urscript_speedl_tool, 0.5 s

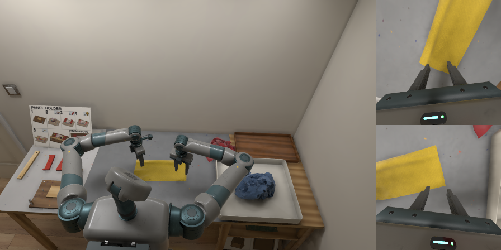R -19 1255 870, 0 100 0, 93 0 -37, 57. L -285 1264 948, 0 100 0, 49 0 -87, 56. Base. Camera 1349, 1 70 71, 100 -2 0

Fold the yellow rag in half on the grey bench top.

speedl(in_tool([-0.030, -0.063, 0.011, 0.00, 0.00, -0.23]), a=5) # right
rq_move(142) # right
speedl(in_tool([0.077, -0.008, 0.010, 0.00, 0.01, -0.63]), a=5) # left
rq_move(143) # left
set_base([0.000, 0.000, 0.000])
